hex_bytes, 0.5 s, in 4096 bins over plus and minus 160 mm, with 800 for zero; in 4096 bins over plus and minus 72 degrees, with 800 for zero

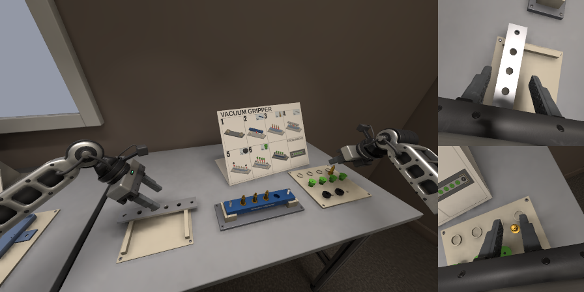R 483 355 488, -5 79 61, 100 0 7, 27. L -190 353 306, 53 84 13, 24 0 -97, 59. Base. Camera 434, 0 50 87, 100 0 0

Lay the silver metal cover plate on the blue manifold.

6F580496D800800800C1C80080080080080080076E800800800
